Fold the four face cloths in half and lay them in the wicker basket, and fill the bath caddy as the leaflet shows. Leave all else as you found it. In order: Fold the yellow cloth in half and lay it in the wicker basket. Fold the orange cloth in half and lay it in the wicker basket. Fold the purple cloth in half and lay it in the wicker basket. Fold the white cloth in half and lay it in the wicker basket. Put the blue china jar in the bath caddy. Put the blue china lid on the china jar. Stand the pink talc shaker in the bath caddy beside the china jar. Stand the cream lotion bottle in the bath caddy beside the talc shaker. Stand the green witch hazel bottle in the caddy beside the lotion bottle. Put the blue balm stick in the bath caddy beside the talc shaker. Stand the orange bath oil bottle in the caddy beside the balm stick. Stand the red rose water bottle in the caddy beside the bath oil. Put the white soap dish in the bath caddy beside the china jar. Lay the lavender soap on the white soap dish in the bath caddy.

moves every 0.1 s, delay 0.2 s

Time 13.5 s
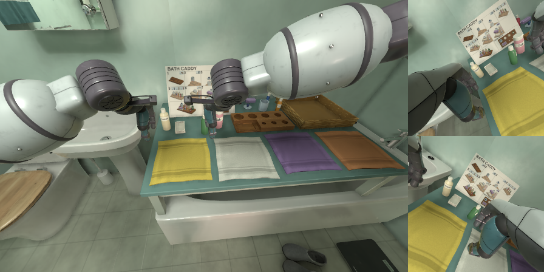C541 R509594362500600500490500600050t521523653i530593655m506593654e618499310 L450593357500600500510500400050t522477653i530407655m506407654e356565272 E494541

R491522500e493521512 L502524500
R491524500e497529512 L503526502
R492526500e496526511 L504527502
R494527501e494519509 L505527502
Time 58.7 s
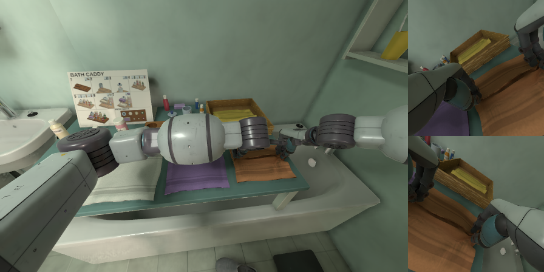C541 R589624359500600502493498600000t520547654i531566655m505564655e668522259 L540624356500600502506502400000t522446652i531436655m507444651e426578317 E494541

R500483500 L500485500
R500483500 L500483500t502482492m499499499
R500483500 L500482500t503480491i498517492m500501499
R500483500499500500500 L500482500t503478490i498519491m500502499
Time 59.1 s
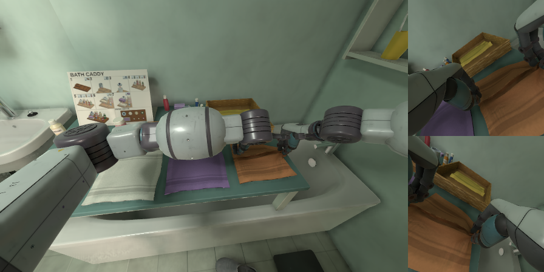C541 R588617359500600502494498600000t520547654i531566655m505564655e668521257 L540617356500600502506502400000t522446652i531435655m506443651e426574318 E494541

R500481500 L500481500t504475488i498521490m500503498e501487503
R500480501 L500480500t504473487i499523489
R500480501 L499478500t504475488i499522490m501503498
R500480501 L499480500t504475488
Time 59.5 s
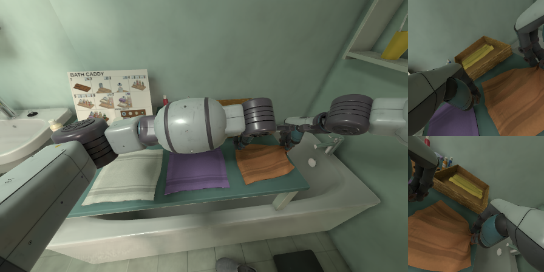C541 R589610359500600501494499600000t520547654i531566655m505564655e669519254 L540610356500600502506502400000t521445651i529435655m506443651e427571319 E494541

R500480501 L500481500t504474488e501487503
R500482502501499500500 L500482501t504474487i497522489e499478504
R499483505 L499481503501499500500t504474487e499469505
R498482509502498500500 L498481506502498500500m500504498e499474504
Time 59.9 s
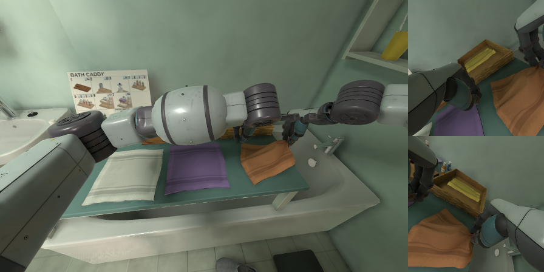C541 R589602359500600501494499600000t520547654i531566655m505564655e669518252 L540601356500600502506502400000t522444651i532435655m507443651e427566320 E494541

R496480514502498500500 L497481508502498500500e501483502
R495480517502498500500 L496481512502498500500e501488501
R494481518502498500500 L496482515502498500500e500489501
R496485514502498500500 L495486513501498500500e500491501
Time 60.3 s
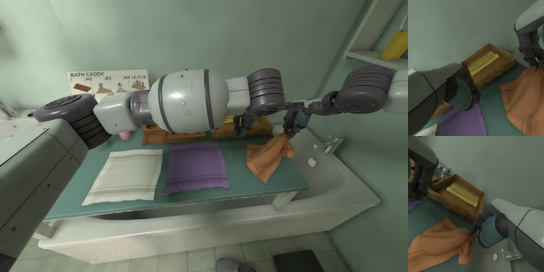C541 R588594363500600504491496600000t520547654i531566655m505564655e668515253 L539593358500600504508504400000t521444651i530434655m506443651e426556321 E494541

R498487510502498501500 L496489509501498500500
R499493505
L500498501
R500500500
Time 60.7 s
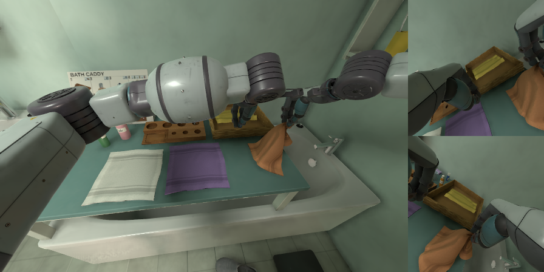C541 R586587369499600506488494599000t520547654i531566655m505564655e666509256 L537587364500600506512506401000t521444651i530434655m506443651e426552322 E494541

hold
hold
hold
hold
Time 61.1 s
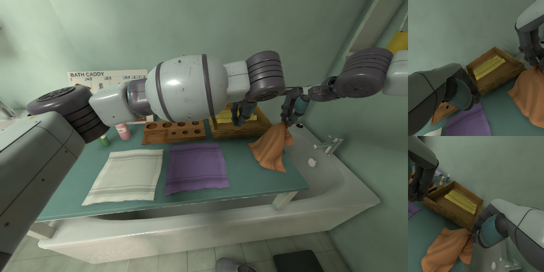C541 R586586369499600507488493599000t520547654i531566655m505564655e666509256 L537586364500600506512506401000t521444651i530434655m506443651e426552322 E494541

hold
hold
hold
hold
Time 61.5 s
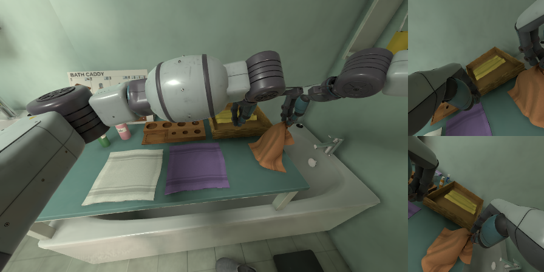C541 R586586369499600507488493599000t520547654i531566655m505564655e666509256 L537586364500600506512506401000t521444651i530434655m506443651e426552322 E494541

hold
hold
hold
hold
hold
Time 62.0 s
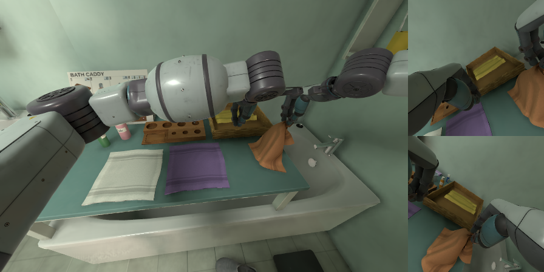C541 R586586369499600507488493599000t520547654i531566655m505564655e666509256 L537586364500600506512506401000t521444651i530434655m506443651e426552322 E494541

hold
R503503500 L501500499t504478489i499520491m500501499e502493501
R507505500499500500500 L503501498t502499498i500499499m500486503e501489501
R512508499 L505503496499500500500t501525503i501482501m499471505e503489501
R515509499499500499500 L507505495498500500500t502532503i501474500m499465505e504491501
R516512497498500499500 L508507494498500500500t500535503i501473500m500476502e508496502
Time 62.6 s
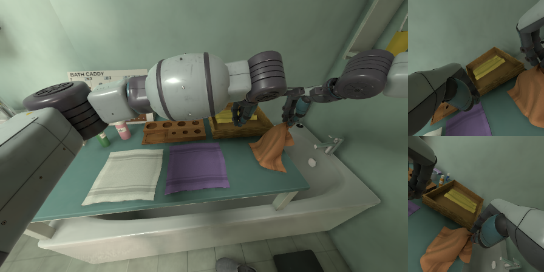C541 R588587369499600506488494599000t520547654i531566655m505564655e666510255 L538587363500600506512506401000t521444650i528432655m506439651e427549322 E494541

R516512497498500500500 L509507494498500500500i501482499m500484499
R515513498498500500500 L508508494498500500500
R515512499 L508507495498500500500
R515514498499500499500 L509509495
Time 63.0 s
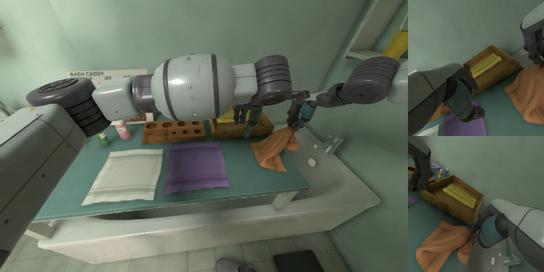C541 R594592368499600503488497599000t520547654i531566655m505564655e669514252 L541589361500600504512504401055t521480654i529403655m505405655e429547323 E494541

R515515498 L510509495
R514514498 L510509495
R514513497 L510510496
R513514497 L511511496
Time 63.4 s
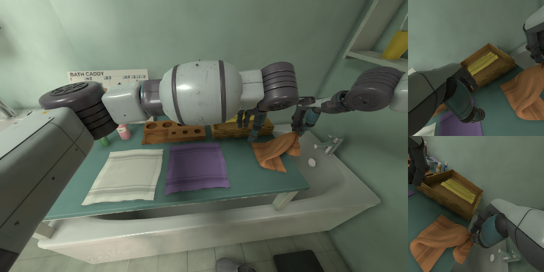C541 R601598367500600502488498599000t520547654i531566655m505564655e671520249 L545593358500600502512502401060t521482654i530402655m505402654e433549323 E494541

R513515497 L511513496
R512516498 L512513496e511503501
R510517498 L513512496e512502501
R509517497 L514510496e513505500
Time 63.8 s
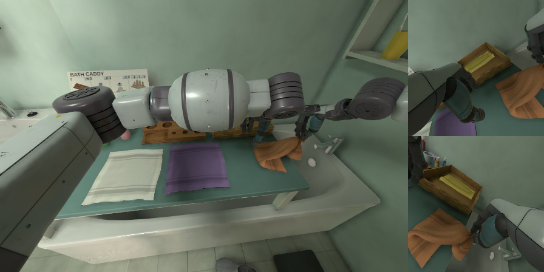C541 R606604366500600502488498599000t520547654i531566655m505564655e673527246 L549598357499600502512502401060t521482654i530402655m505402654e437552324 E494541

R509517496 L513511496e513507500
R509517496 L513511497
R508519495 L514512498
R507518496 L514510499
